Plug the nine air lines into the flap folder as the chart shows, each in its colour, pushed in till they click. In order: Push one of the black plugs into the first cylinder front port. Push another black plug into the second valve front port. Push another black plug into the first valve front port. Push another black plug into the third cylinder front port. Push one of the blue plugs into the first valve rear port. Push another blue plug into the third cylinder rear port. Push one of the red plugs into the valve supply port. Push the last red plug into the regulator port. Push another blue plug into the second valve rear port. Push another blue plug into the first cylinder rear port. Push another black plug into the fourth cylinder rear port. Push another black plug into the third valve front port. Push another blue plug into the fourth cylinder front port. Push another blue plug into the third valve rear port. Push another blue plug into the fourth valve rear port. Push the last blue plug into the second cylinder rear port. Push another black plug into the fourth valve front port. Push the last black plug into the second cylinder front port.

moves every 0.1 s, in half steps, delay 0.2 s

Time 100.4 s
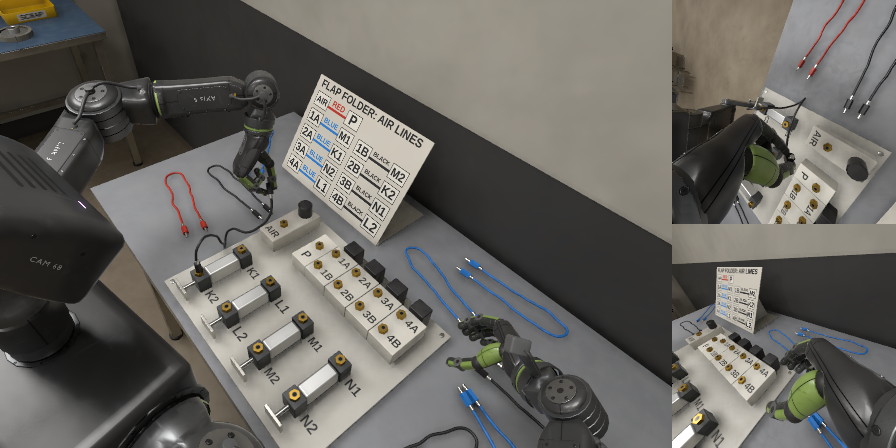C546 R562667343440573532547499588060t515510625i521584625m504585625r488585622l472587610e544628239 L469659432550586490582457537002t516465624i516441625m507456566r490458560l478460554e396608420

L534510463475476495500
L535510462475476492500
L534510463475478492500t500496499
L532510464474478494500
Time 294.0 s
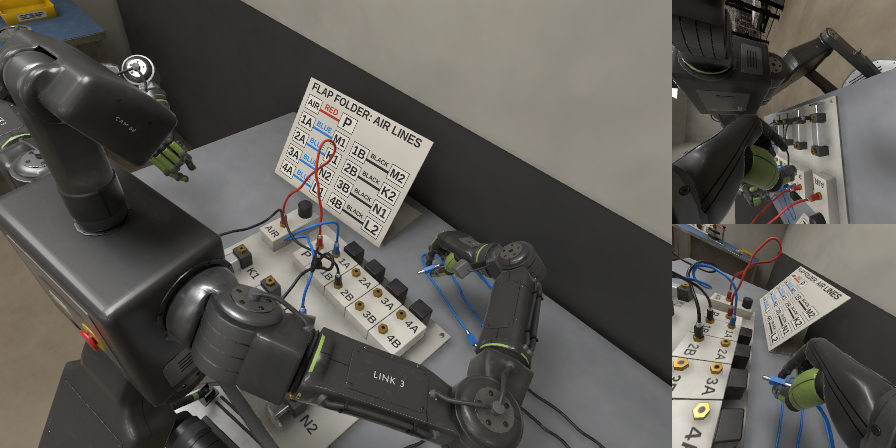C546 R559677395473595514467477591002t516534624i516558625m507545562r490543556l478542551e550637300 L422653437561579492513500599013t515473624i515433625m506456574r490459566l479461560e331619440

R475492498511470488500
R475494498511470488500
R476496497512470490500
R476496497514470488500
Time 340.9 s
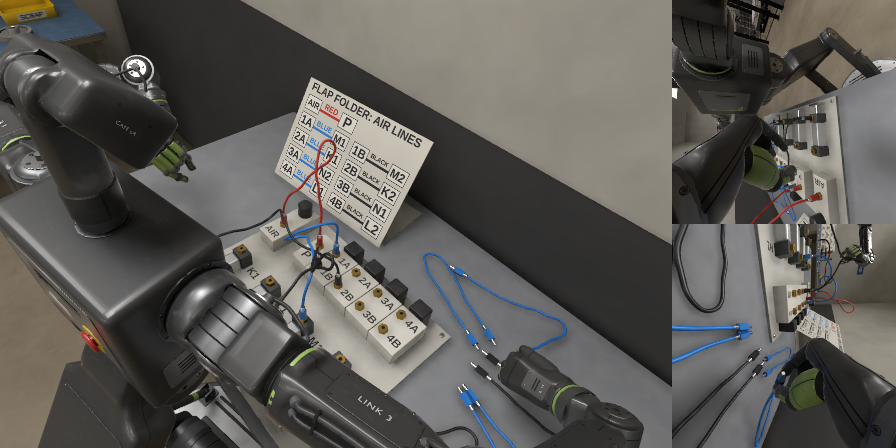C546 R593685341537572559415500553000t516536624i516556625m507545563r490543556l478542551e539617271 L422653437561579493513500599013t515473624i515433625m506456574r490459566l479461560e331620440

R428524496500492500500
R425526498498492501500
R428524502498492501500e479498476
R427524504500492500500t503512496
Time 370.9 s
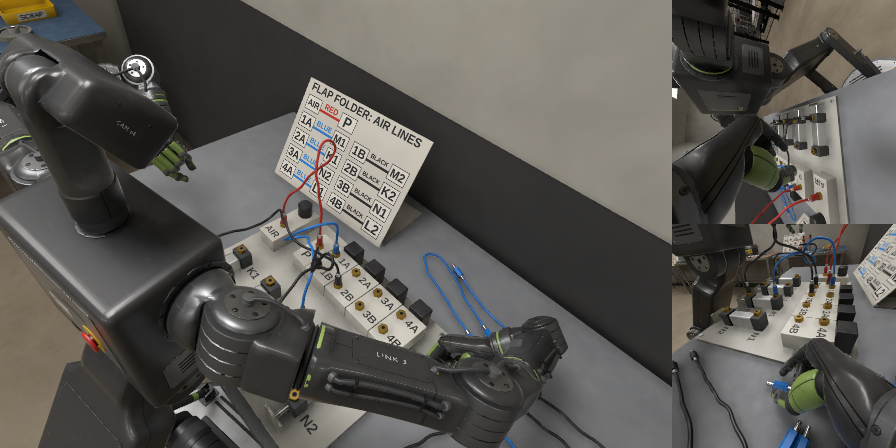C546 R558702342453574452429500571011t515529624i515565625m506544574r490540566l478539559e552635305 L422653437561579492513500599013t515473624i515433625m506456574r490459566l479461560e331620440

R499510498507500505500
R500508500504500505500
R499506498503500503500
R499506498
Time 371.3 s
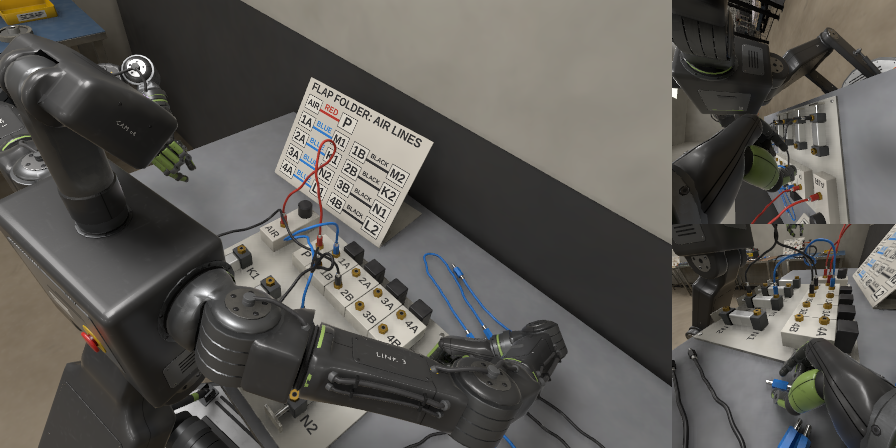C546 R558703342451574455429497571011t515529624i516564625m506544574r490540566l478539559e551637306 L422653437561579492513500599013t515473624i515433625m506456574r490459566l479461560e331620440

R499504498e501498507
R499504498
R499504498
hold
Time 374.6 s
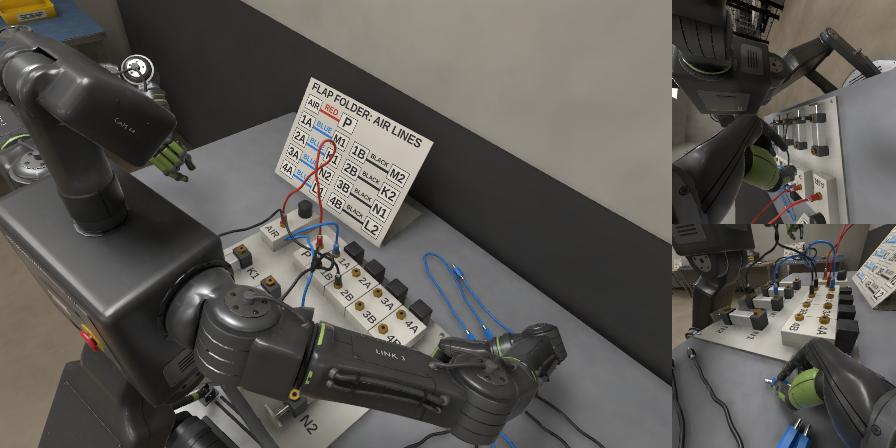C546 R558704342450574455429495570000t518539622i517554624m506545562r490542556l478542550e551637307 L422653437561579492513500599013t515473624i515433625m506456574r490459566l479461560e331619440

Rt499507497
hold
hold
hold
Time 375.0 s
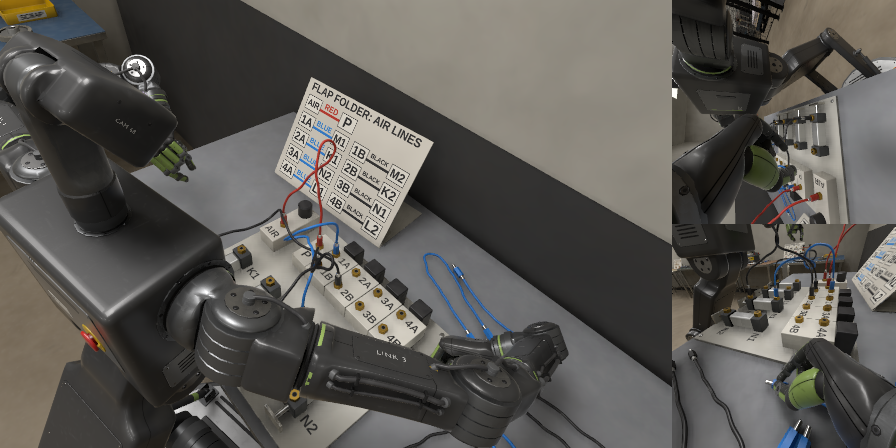C546 R558703342450574455429495570000t517539622i517552623m506545563r490543556l478542550e551636306 L422653437561579492513500599013t515473624i515433625m506456574r490459566l479461560e331619440

R499500498
R499504498
R499504498
R499502498
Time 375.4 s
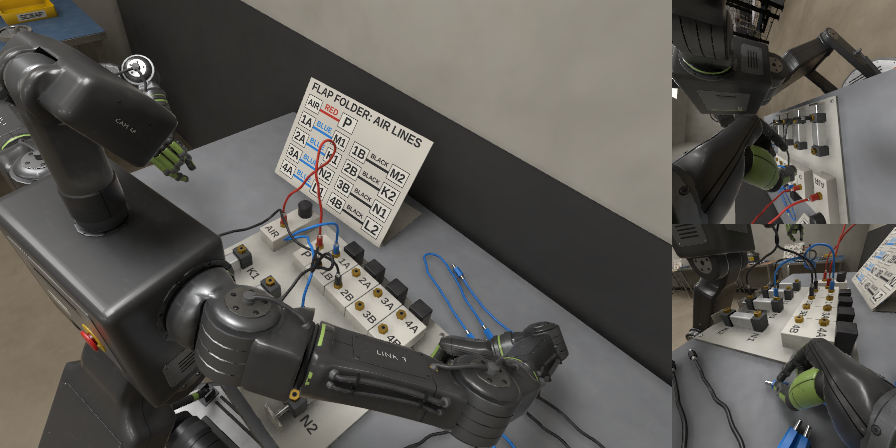C546 R558703342450574455429495570000t517539622i517552623m506545563r490543556l478542550e551637306 L422653437561579492513500599013t515473624i515433625m506456574r490459566l479461560e331619440

Rt499511496i501490495
Rt500514495i502487494
Rt501517493i503484492
Rt501518492i503483491l500500501
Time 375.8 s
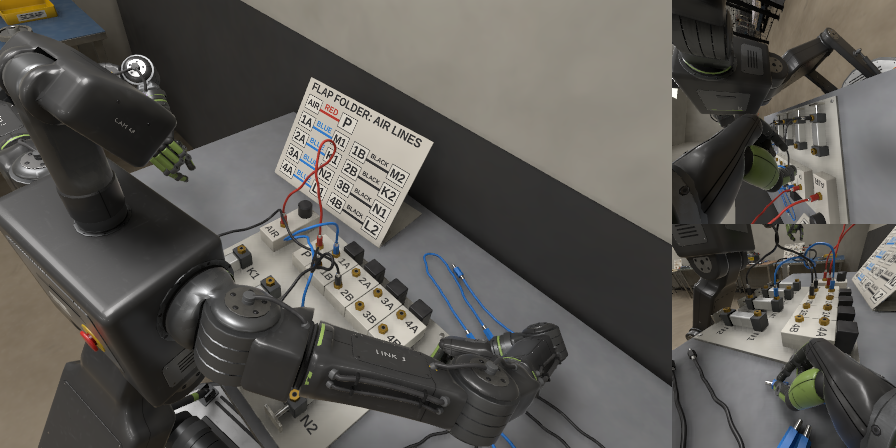C546 R558703342450574455429495570000t517539622i517552623m506545563r490543556l478542550e551637307 L422653437561579492513500599013t515473624i515433625m506456574r490459566l479461560e331619440

R499504498t500513495i502488495m500500502r500499502l501499502
Rt499500500i500502500m500498507r500498507l501499503
R499506498t497491502i498511502m500499507r500498505l501498507
R499510498t497489502i497513502m500499509r500499507l500498504
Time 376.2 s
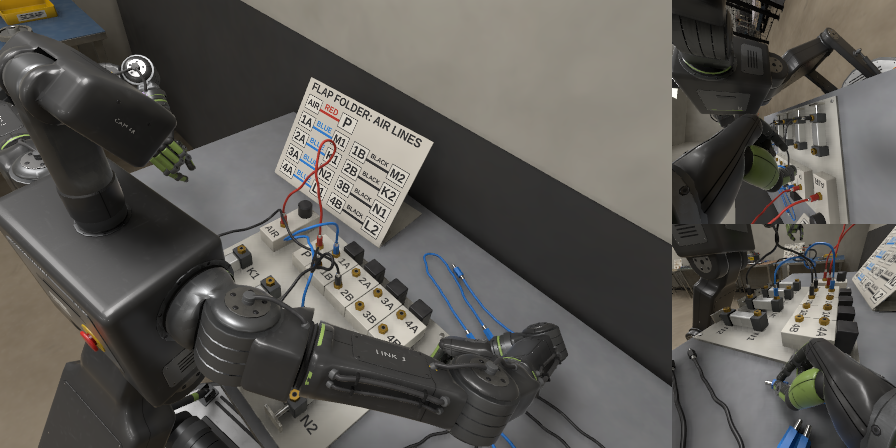C546 R558704342450574455429495570000t518540622i518552623m506545563r490543556l478542551e551637307 L422653437561579492513500599013t515473624i515433625m506456574r490459566l479461560e331619440

R499510498t496487502i497514502m500500505l500499502
R499506498t498493501i498507501r500500504l500500502
Rt498496501i500501500m500500501
Ri500498500
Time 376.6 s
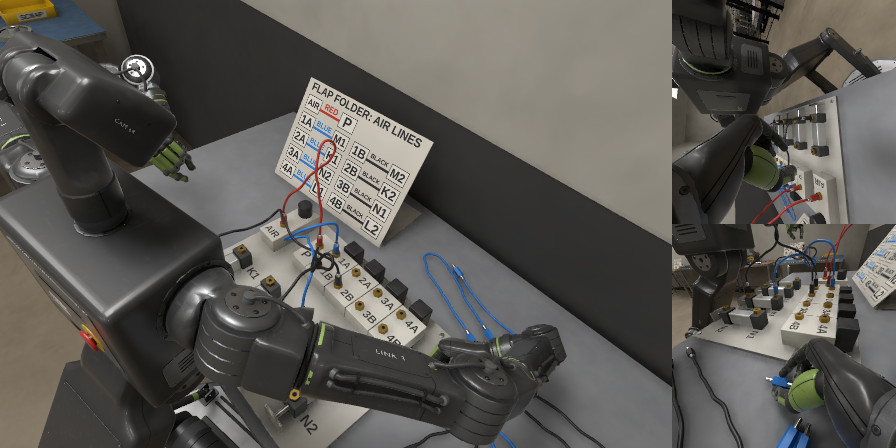C546 R558705342450574455429495570008t516531624i515564625m506544573r490540564l478540556e551638307 L422653437561579492513500599013t515473624i515433625m506456574r490459566l479461560e331619440

Rl500500501
Rt497496501
R499500496t497495500i500501500
R499492496t496494500i500501500l501499501
R500480497t496490500i500504500
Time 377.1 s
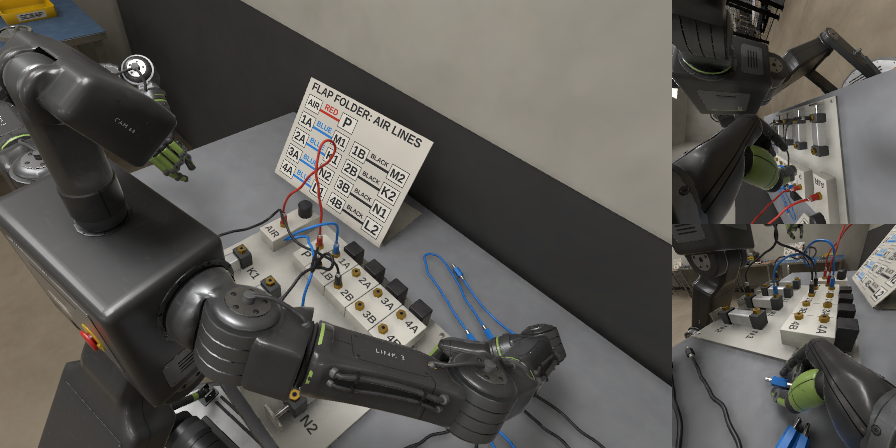C546 R558705342450574455429495570009t517530624i515565625m507544574r490541566l478540559e551638308 L422653437561579492513500599013t515473624i515433625m506456574r490459566l479461560e331619440

R499464498t499494500i500504500
R499454498t501499500
R499468498t502502500
hold
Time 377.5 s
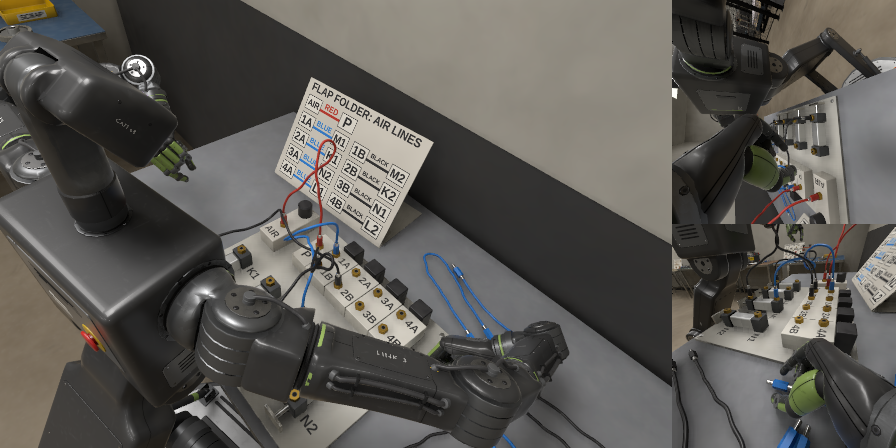C546 R558701342450574455429495570019t513522624i515568625m506544574r490540566l479539560e551636305 L422653437561579492513500599013t515473624i515433625m506456574r490459566l479461560e331619440

hold
hold
hold
hold
Rt500497501i499505501
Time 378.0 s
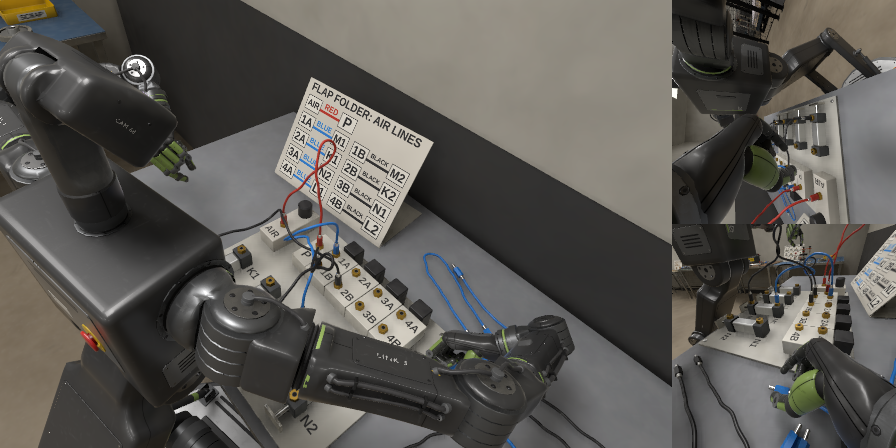C546 R558698342450574455429495570018t515524624i515569625m506544574r490540566l479539560e551634304 L422653437561579492513500599013t515473624i515433625m506456574r490459566l479461560e331619440

Rt500486502i499517502
Rt500474501i499527500
Rt501470498i501527498
Rt500477496i501520496
Rt500487497
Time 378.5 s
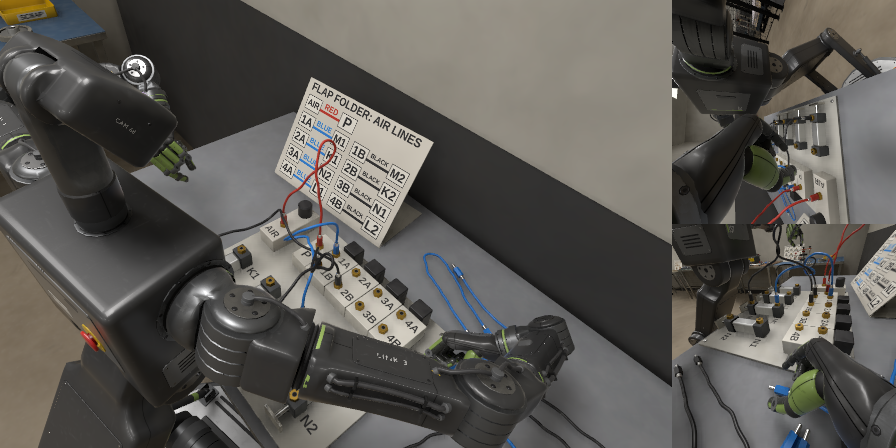C546 R558698342450574455429495570039t515511626i514585627m506544574r490540566l479539560e551634304 L422653437561579492513500599013t515473624i515433625m506456574r490459566l479461560e331619440

hold
hold
hold
R499500498t500512502i500483500
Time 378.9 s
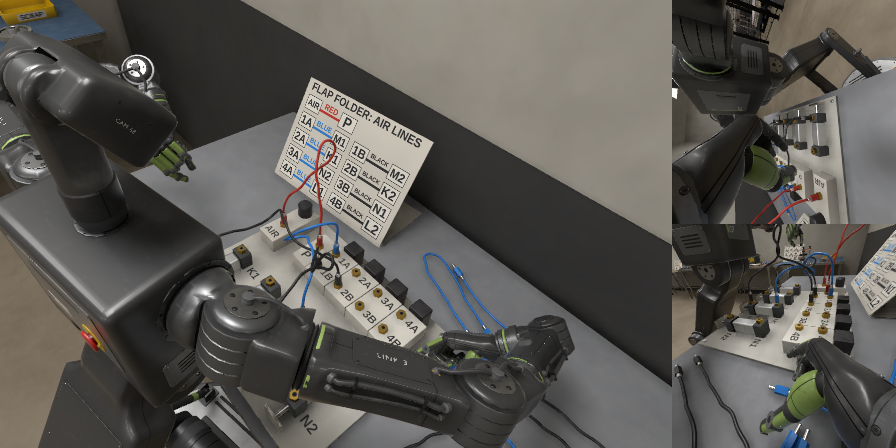C546 R558698342450574455429495570072t515487623i515605623m506544574r490540566l479539560e551634304 L422653437561579492513500599013t515473624i515433625m506456574r490459566l479461560e331619440

R499504498i500481497
R497510500t500513501i500484493
R497510500t500509497i501487484
R499506498t500509492i501489487
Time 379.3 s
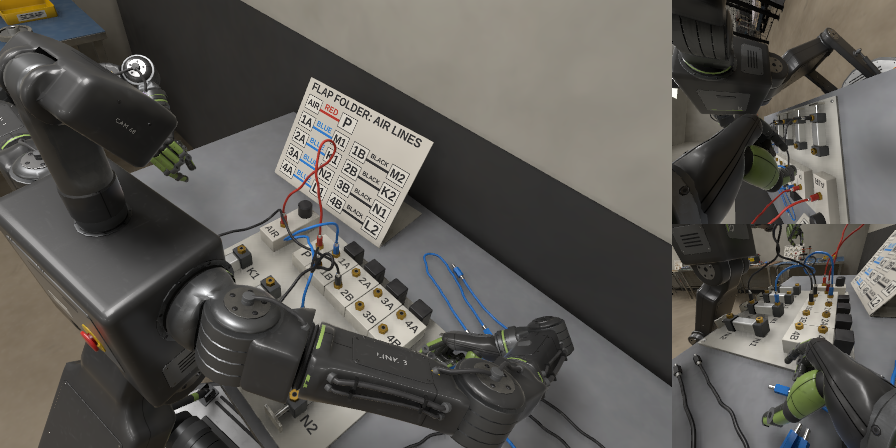C546 R558699342450574455429495570053t515498625i515588622m506544574r490540566l479539560e551635304 L422653437561579492513500599013t515473624i515433625m506456574r490459566l479461560e331619440

Rt500511484i501490491
Rt501510485i501491498
Rt501511489i501495500
Rt501511495i500495500
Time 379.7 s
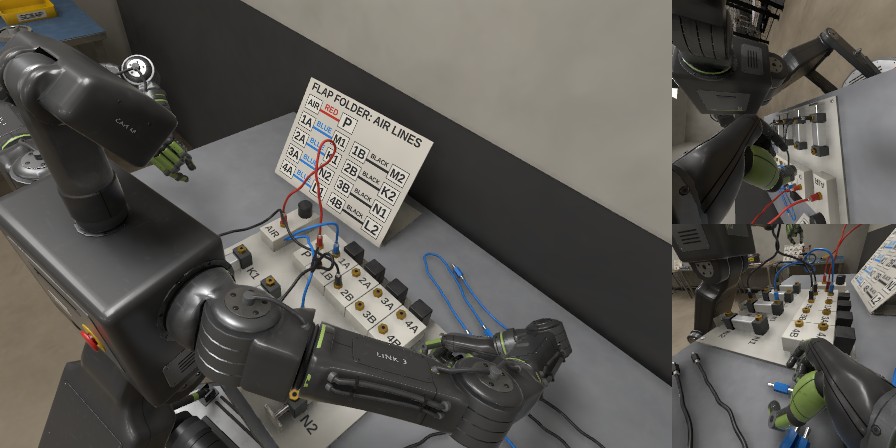C546 R558700342450574455429495571033t516512614i516574608m506544574r490540566l479539560e551635305 L422653437561579492513500599013t515473624i515433625m506456574r490459566l479461560e331619440

Rt501511499i500496500
Rt500500499i500498499
Rt500504498i501493497m500500498r500500498l500501498
Rt500499500i500499500m500500501r500499500l500501500
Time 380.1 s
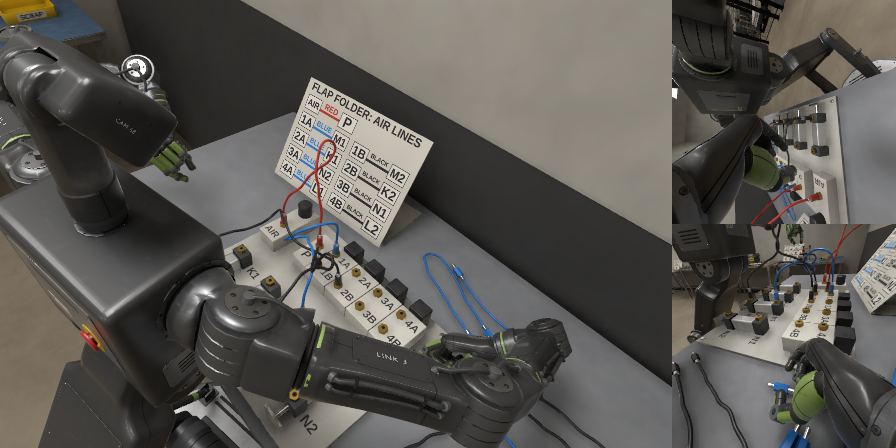C546 R558700342450574455429495570017t517524607i517568608m506544574r490540566l479539560e551635305 L422653437561579492513500599013t515473624i515433625m506456574r490459566l479461560e331619440

Rt501503500m500500501
R499498498502500499500t501500501i500501501r500500501l500500501
R496502498509502489500t501507498i501494497m500500498r500501498l500500499
R495506497517502477500t500502500i500501500m499500500r500501500l500499500
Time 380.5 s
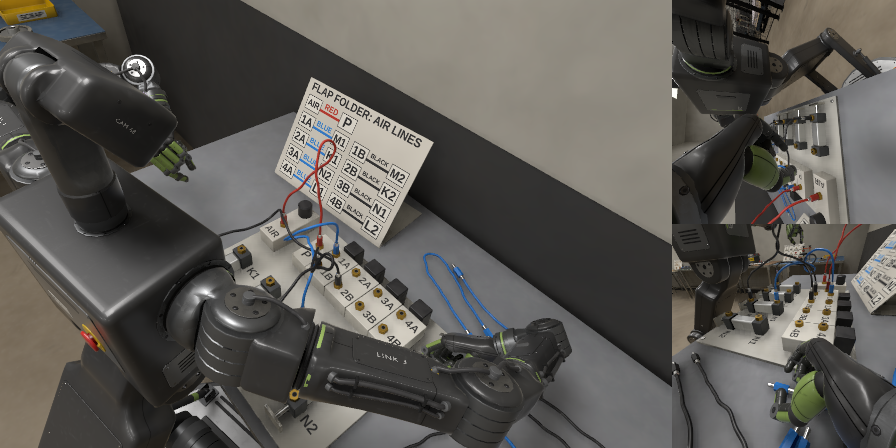C546 R558700342450574455429495570015t517525606i517566607m506544574r490540566l479540559e551635305 L422653437561579492513500599013t515473624i515433625m506456574r490459566l479461560e331619440

R493508495522502473500
R493508498522504473500m500500501r500500501
R493510498522504473500
R495510497523502472500
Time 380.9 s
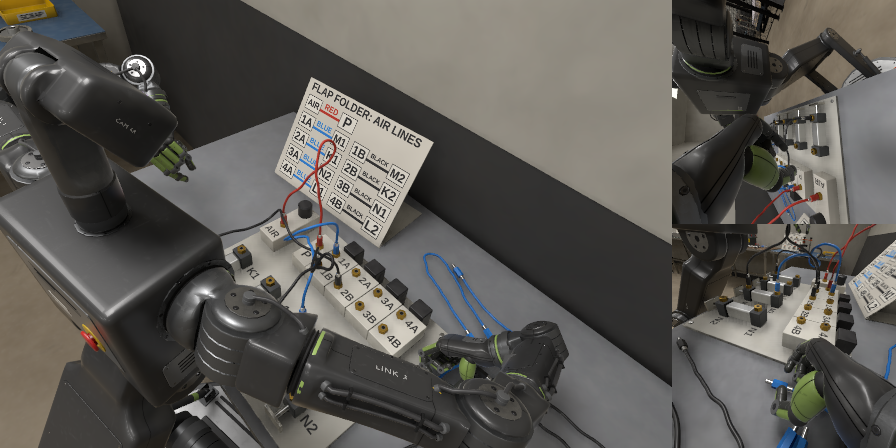C546 R557702342462586466430497571012t517528606i518566607m506544574r490541566l479539559e550632296 L422653437561579492513500599013t515473624i515433625m506456574r490459566l479461560e331619440

R496510498523502472500
R494510500522502476500
R493512498514502483500
R496514498509502489500
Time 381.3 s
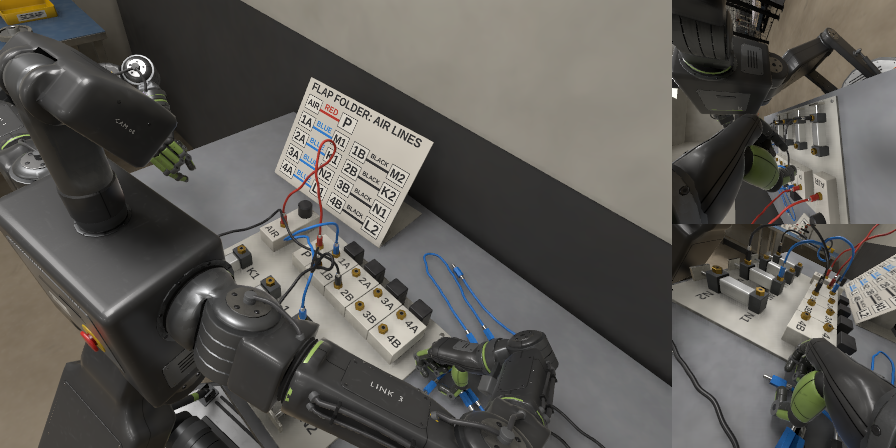C546 R557705342481596482431500572013t517527606i517567607m506544574r490540566l479539559e546628284 L422653437561579492513500599013t515473624i515433625m506456574r490459566l479461560e331619440

R499514498
R500510500
R500508500
R497506500
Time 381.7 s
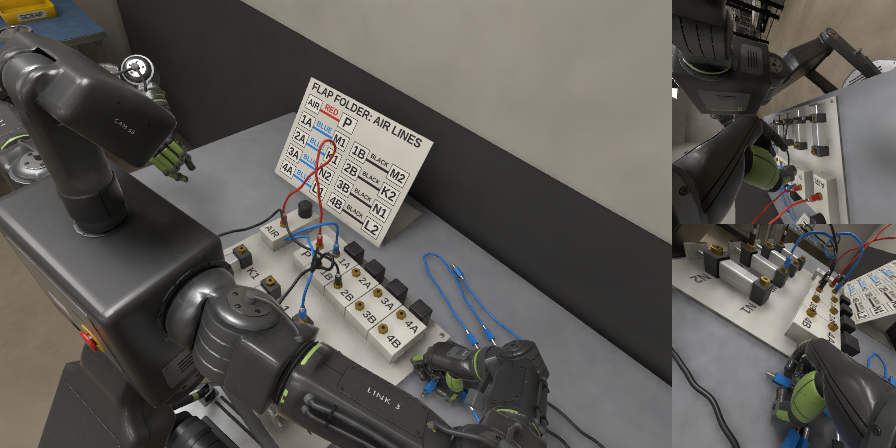C546 R557709342487598488431500573013t517527606i517567607m506544574r490540566l479539559e544626280 L422653437561579493513500599013t515473624i515433625m506456574r490459566l479461560e331619440

R497502500
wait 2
Rt500505500i500496501
hold
Ri500495500
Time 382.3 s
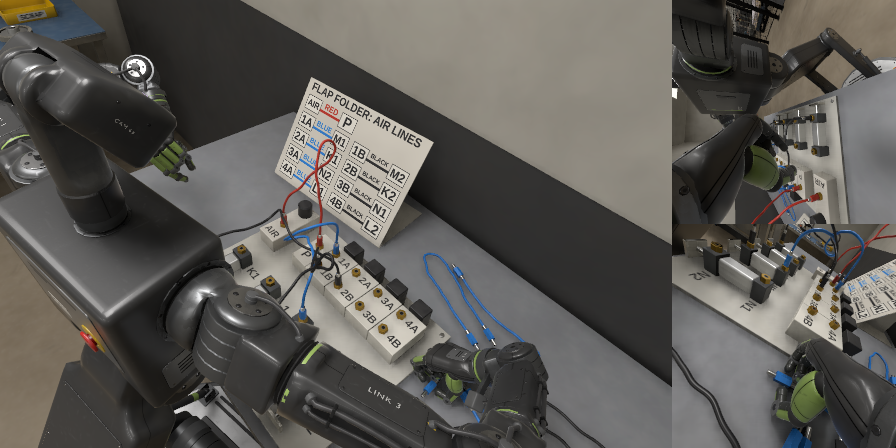C546 R557710342487598488431499573013t517527606i518566607m506544574r490540566l479539559e545627281 L422653437561579493513500599013t515473624i515433625m506456574r490459566l479461560e331619440

Ri500495500
Rt500501500i500495500
Rt500498500i500499500
Rt500500499i500498498m500500499r500500499
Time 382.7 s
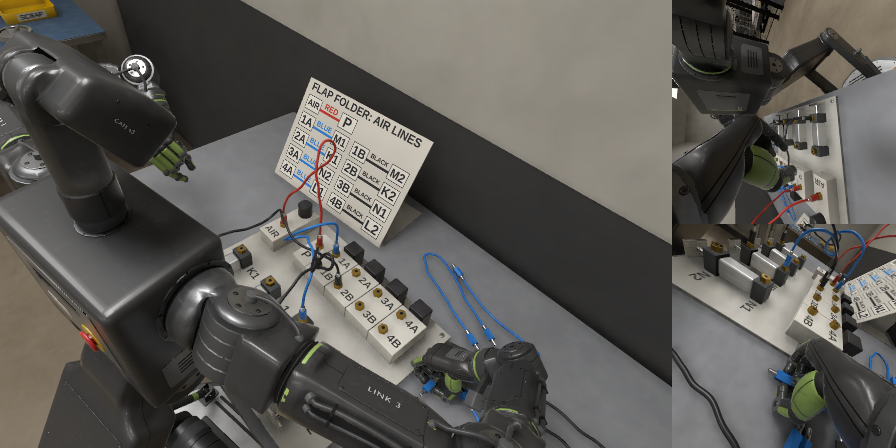C546 R557710342487598488431500573006t517532606i518561608m506544574r490540566l479539559e545627281 L422653437561579493513500599013t515473624i515433625m506456574r490459566l479461560e331619440

Rt501503498i501497498m500500497r500500497l501500497
hold
Rt501504499i501496499m500500497r500500497
Rt500503499i501495499m500500497r500500497l501501497
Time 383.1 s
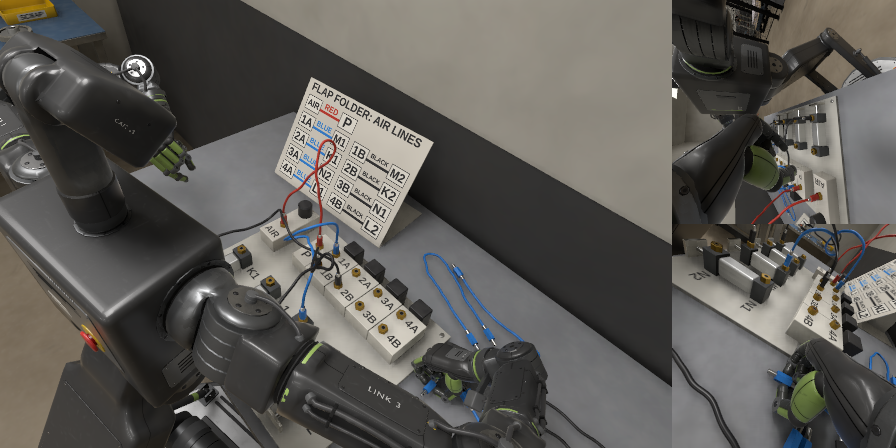C546 R557710342487598488431500573005t517532606i518559607m506544573r490540565l479539559e545627281 L422653437561579493513500599013t515473624i515433625m506456574r490459566l479461560e331619440

R500494500m500500497
R500490500t500503499m500500497r500500497
R500486500m500500497r500500497l500500498
R497482500
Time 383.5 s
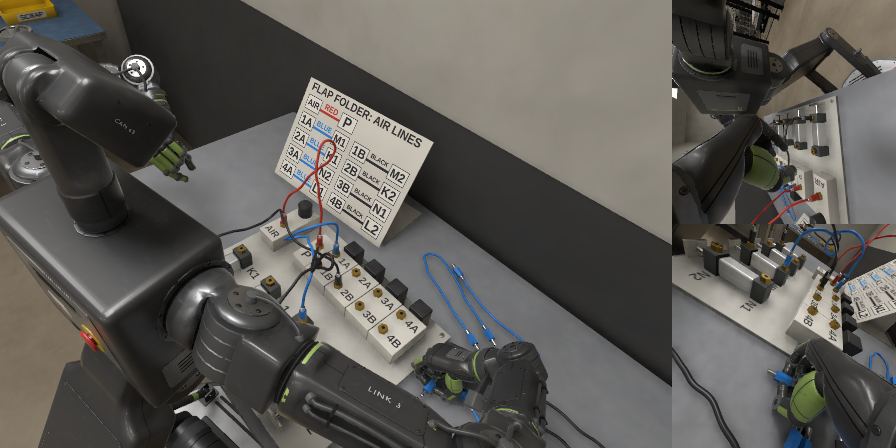C546 R557710342487598488431500573003t518533606i519558608m506544569r490540561l479540555e545627281 L422653437561579493513500599013t515473624i515433625m506456574r490459566l479461560e331619440

R497484500t500504498m500500497r500501497l500500498
R500490500
hold
Rt500502499i500497499m500501499r499502499l500501500
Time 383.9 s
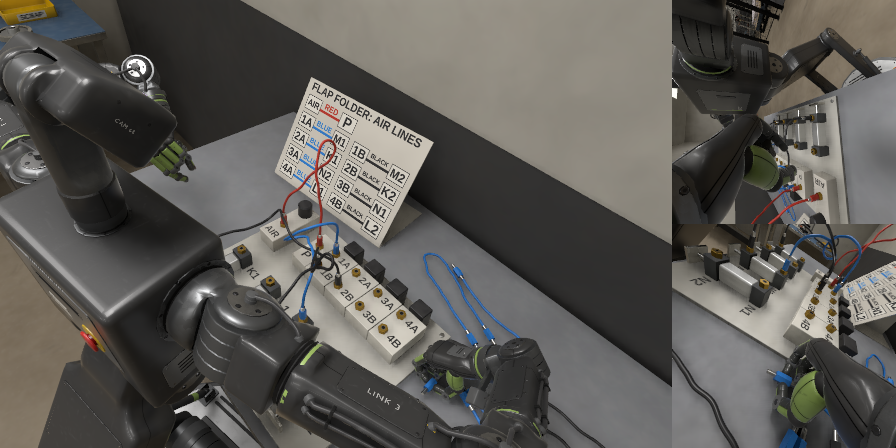C546 R557707342487598488431500572003t518533606i519558608m506544566r490540558l479540553e544626280 L422653437561579493513500599013t515473624i515433625m506456574r490459566l479461560e331619440

Rt500501499i500498499m500501501r499501501
Rm500500502r500500502l500501502
Rt500502498i500497498m500500503l500500502
R499492498t500504497i500495497m500500501l500500501
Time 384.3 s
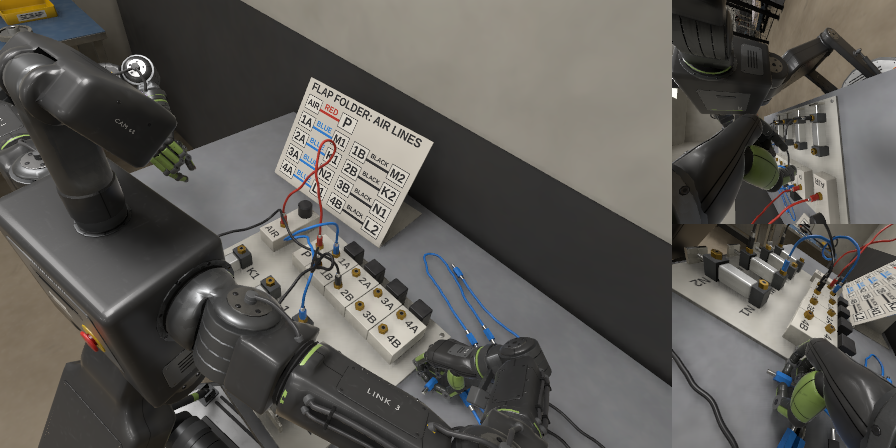C546 R557706342487598488431500573004t518533607i519559608m506545564r490542557l479540552e544626280 L422653437561579493513500599013t515473624i515433625m506456574r490459566l479461560e331619440

R499486498i501494497m500500498r500501499l500501499
R498484501t500505498i501494498r500501498l500501498
R498486501m500501497
R499486498r499501498
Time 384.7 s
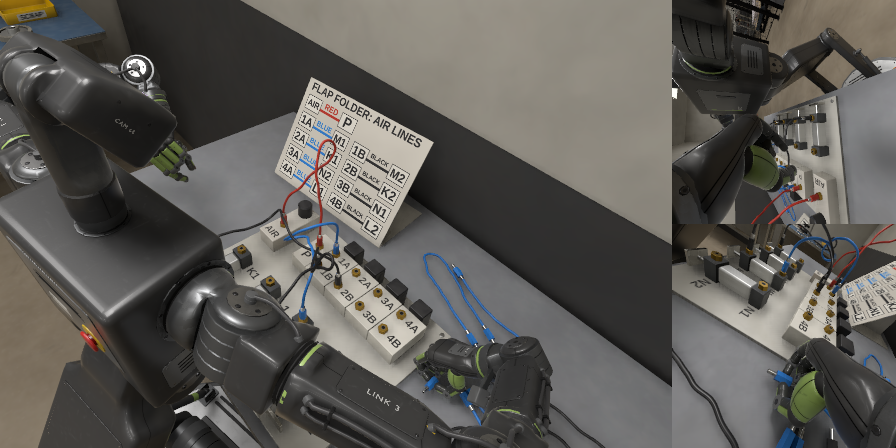C546 R557705342487598488431500573003t518533606i518558607m506544566r490542559l478541553e544625279 L422653437561579493513500599013t515473624i515433625m506456574r490459566l479461560e331619440

R499488498
hold
hold
hold
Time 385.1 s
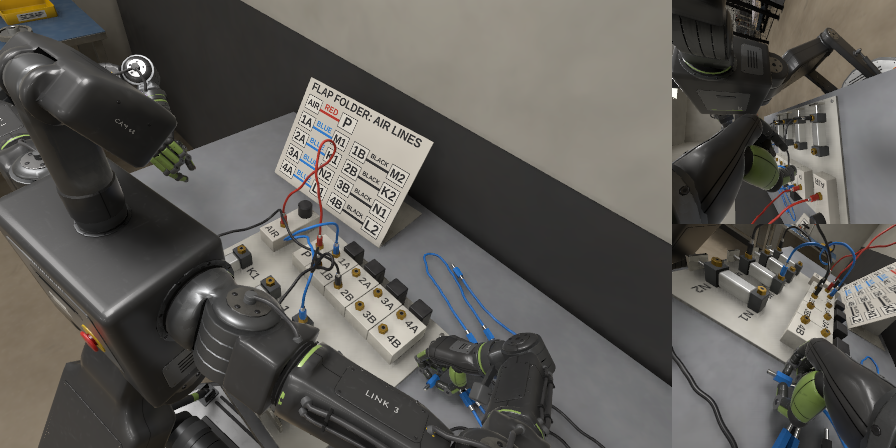C546 R557703342487598488431500573004t517533607i518558608m506545563r490543556l478542552e544625278 L422653437561579493513500599013t515473624i515433625m506456574r490459566l479461560e331619440

hold
R502472514507488499500t501506496l500500499
R502446530514476498500t501507496i501494497
R502440536519470497500t501508496i501493497
R500448534517470498500
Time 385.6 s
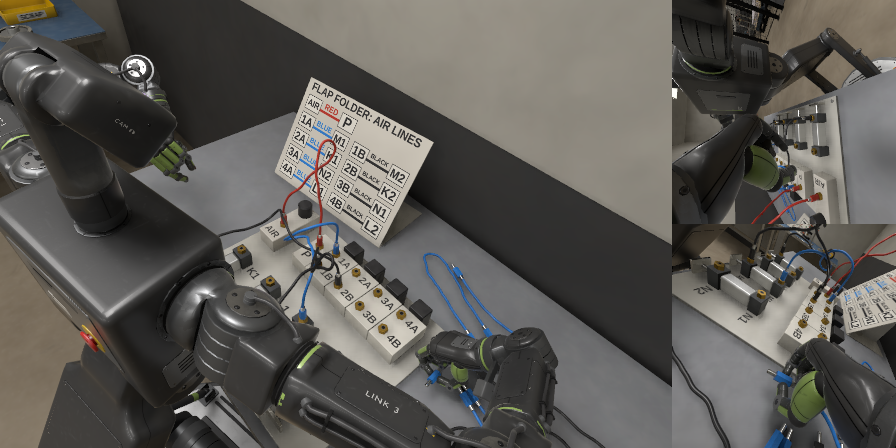C546 R558699345488599491427497568003t518533606i518558608m506545563r489543556l478542551e544625279 L422653437561579493513500599013t515473624i515433625m506456574r490459566l479461560e331619440

R497452534517472498500
R495452534518472500500e511494519
R492454533518472500500
R490458538520472499500
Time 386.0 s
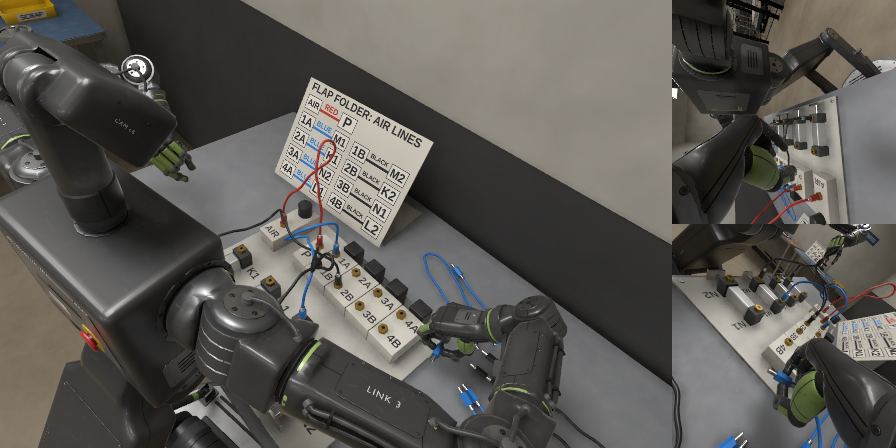C546 R557688353490600502414491550003t518534606i518558608m506545563r489543556l478542551e546625282 L422653437561579493513500599013t515473624i515433625m506456574r490459566l479461560e331619440

R486462539521474500500
R486464539521474500500
R483468538521474500500
R480470538521474500500
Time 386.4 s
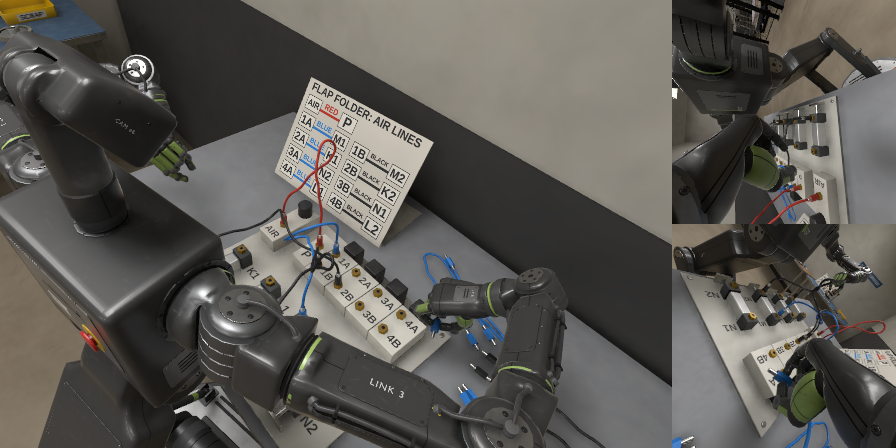C546 R555679361489598515406485529003t518534606i518557608m506545563r489543556l478542551e548624287 L422653437561579493513500599013t515473624i515433625m506456574r490459566l479461560e331619440

R479474539523474502500
R477478541523474502500
R474486541523476502500
R473488539523476502500
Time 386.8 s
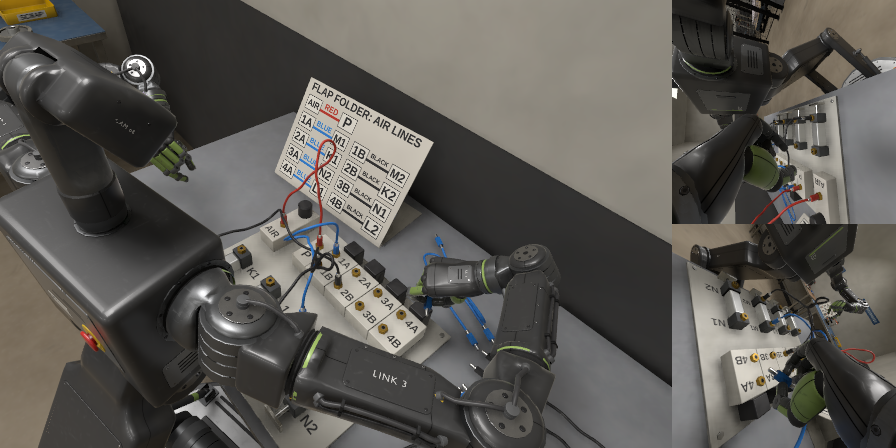C546 R551673371484594529402481507003t518534606i518557608m506545563r489543556l478542551e550625293 L422653437561579493513500599013t515473624i515433625m506456574r490459566l479461560e331619440

R470494539523476502500e508502530
R469498537524478503500
R469502537527478503500
R467506536527478503500
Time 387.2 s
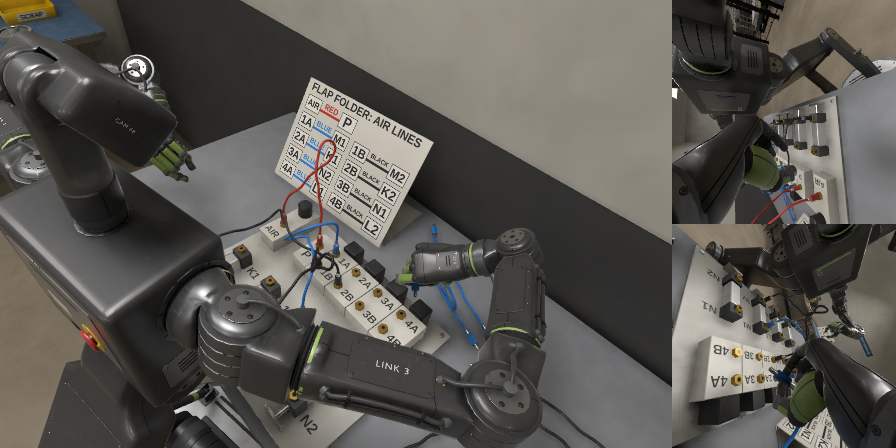C546 R544671382475587542403480483003t518534606i518558608m506545563r489543556l478542551e552627301 L422653437561579492513500599013t515473624i515433625m506456574r490459566l479461560e331619440

R467508536525478502500
R466510534525478502500
R465512533527480503500
R465512530528480505500
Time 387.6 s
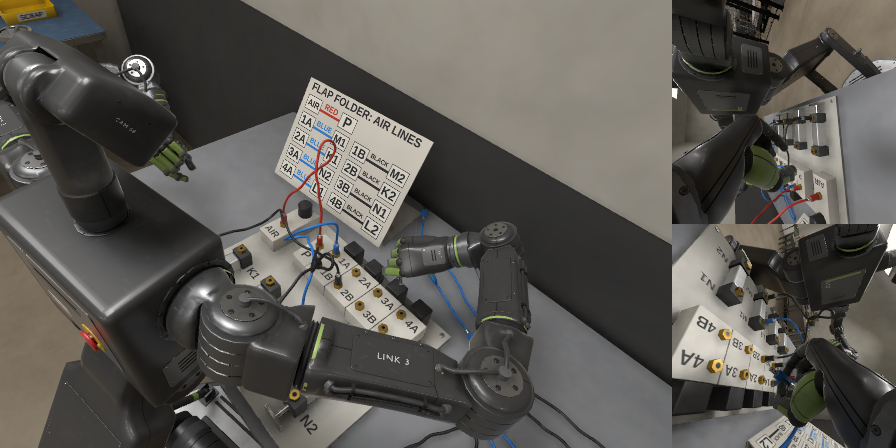C546 R537672389466578552408483466003t518534606i518558608m506545563r489543556l478542551e552630306 L422653437561579492513500599013t515473624i515433625m506456574r490459566l479461560e331619440

R464516528528480505500
R464516528528480505500
R462516527526482506500
R462516527526482506500e492540525
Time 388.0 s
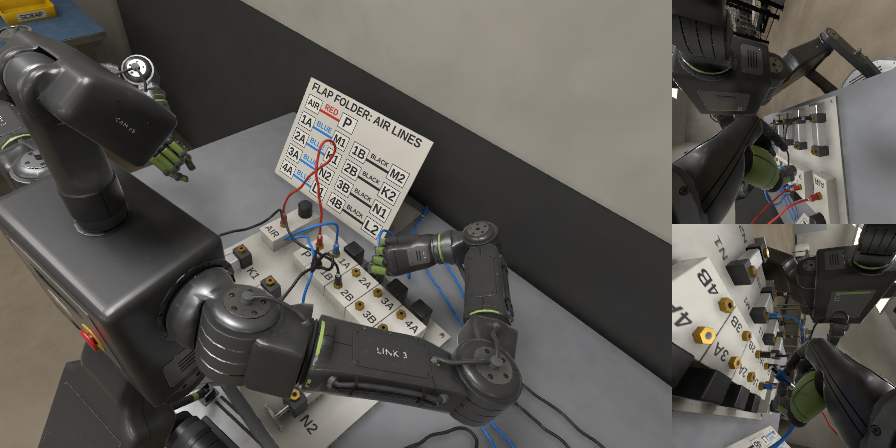C546 R529675397455565561415489449003t518534606i518558608m506545563r489543556l478542551e552635311 L422653437561579492513500599013t515473624i515433625m506456574r490459566l479461560e331619440

R463518524528482505500e487550525
R464518523528484505500
R475516516518490503500e487534516
R482516507
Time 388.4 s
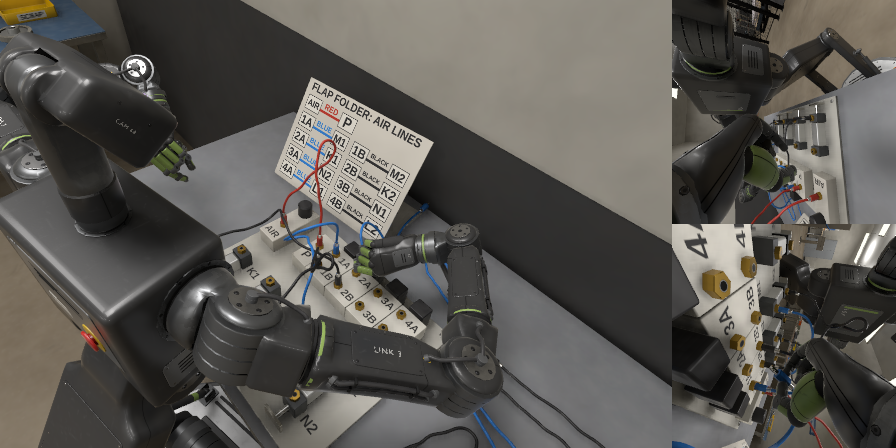C546 R521679403443550566423497436003t518534606i518558608m506545563r489543556l478542551e551643317 L422653437561579492513500599013t515473624i515433625m506456574r490459566l479461560e331620440

R489514502e493522504
R491512502
R494508500
R499502498
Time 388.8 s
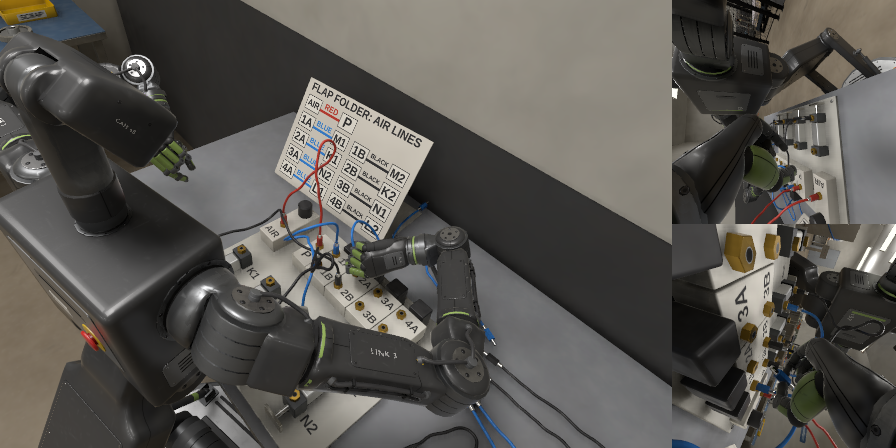C546 R517682405441546567425500434003t518534606i518558608m506545563r489543556l478542551e548649319 L422653437561579492513500599013t515473624i515433625m506456574r490459566l479461560e331619440

hold
hold
hold
hold
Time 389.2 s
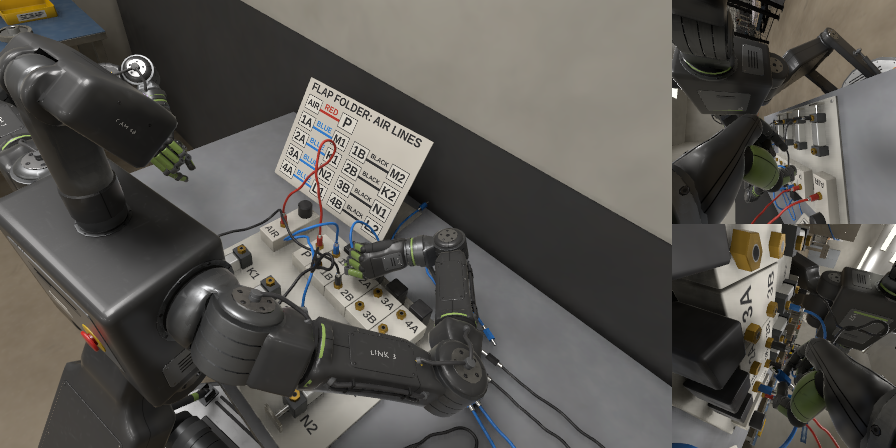C546 R517683405441546567425500434003t518534606i518558608m506545563r489543556l478542551e548650320 L422653437561579492513500599013t515473624i515433625m506456574r490459566l479461560e331620440

hold
R500498497
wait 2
R500498497
hold
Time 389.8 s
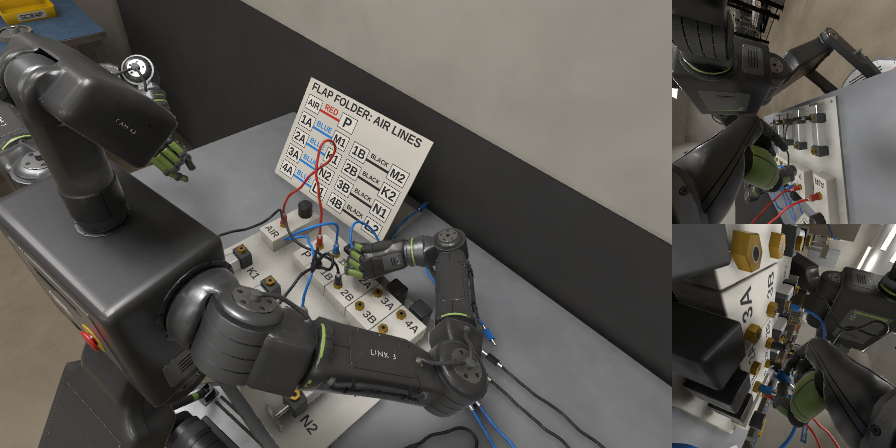C546 R517683405441546567425500434003t518534606i518558608m506545563r489543556l478542551e548650320 L422653437561579492513500599013t515473624i515433625m506456574r490459566l479461560e331620440

hold
hold
hold
hold
hold
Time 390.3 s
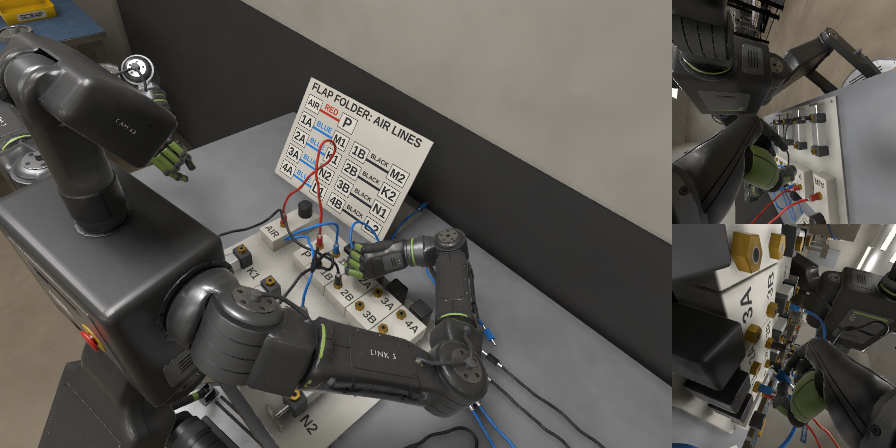C546 R517683405441546567425500434003t518534606i518558608m506545563r489543556l478542551e548650320 L422653437561579492513500599013t515473624i515433625m506456574r490459566l479461560e331620440

hold
hold
hold
Rt499507497
hold
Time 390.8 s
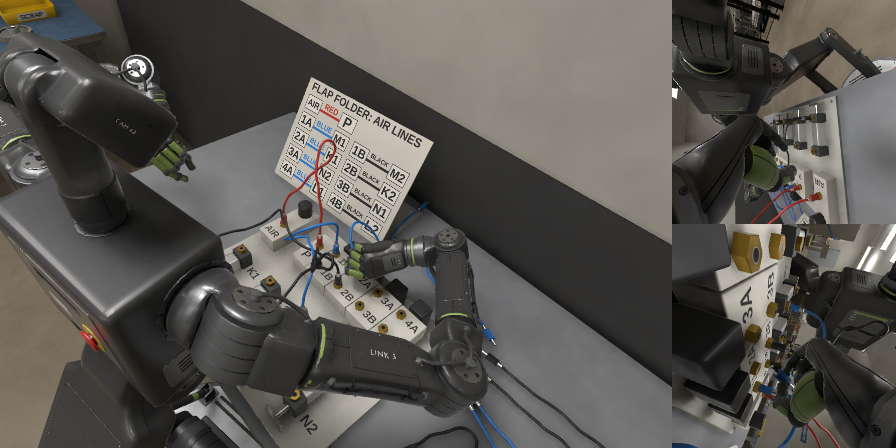C546 R517683405441546567425500434003t518534606i518558608m506545563r489543556l478542551e548650320 L422653437561579492513500599013t515473624i515433625m506456574r490459566l479461560e331620440

hold
hold
hold
hold
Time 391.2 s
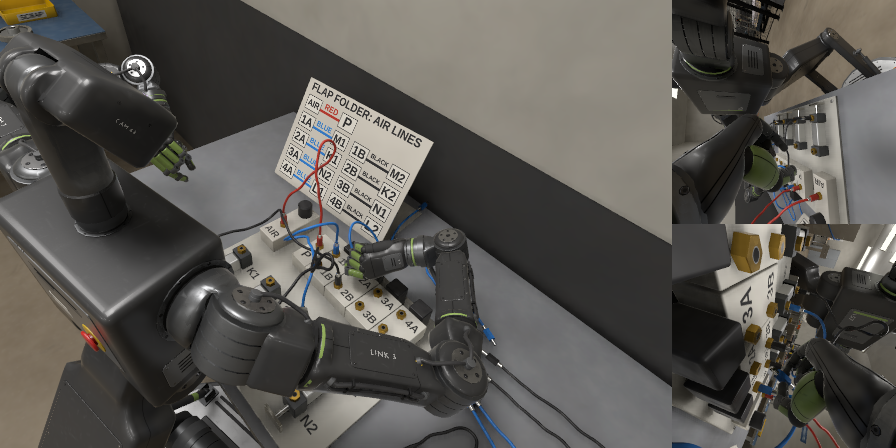C546 R517683405441546567425500434003t517534606i518558608m506545563r489543556l478542551e548650320 L422653437561579492513500599013t515473624i515433625m506456574r490459566l479461560e331620440

hold
hold
hold
hold
hold
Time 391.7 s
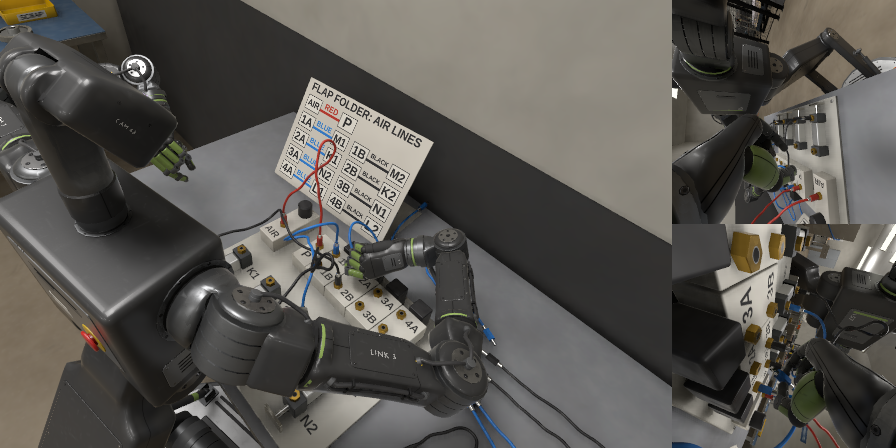C546 R517683405441546567425500434003t517534606i518558608m506545563r489543556l478542551e548650320 L422653437561579492513500599013t515473624i515433625m506456574r490459566l479461560e331620440

hold
hold
hold
hold
hold
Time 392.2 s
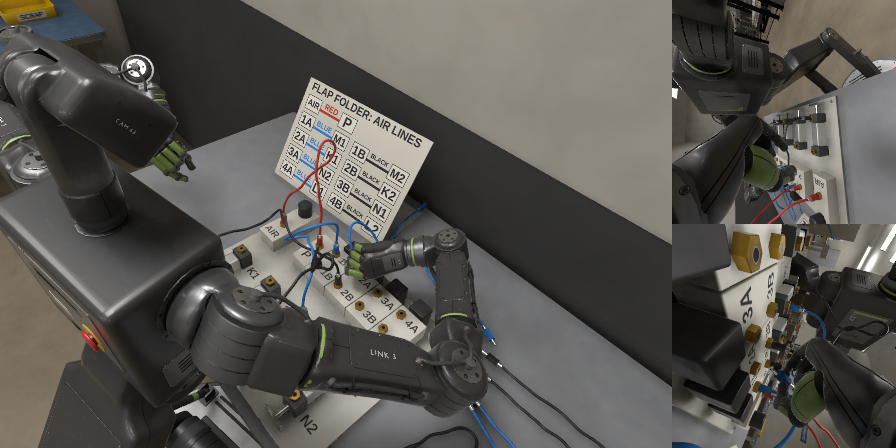C546 R517683405441546567425500434003t517534606i518558608m506545563r489543556l478542551e548650320 L422653437561579492513500599013t515473624i515433625m506456574r490459566l479461560e331620440

hold
hold
hold
hold
hold
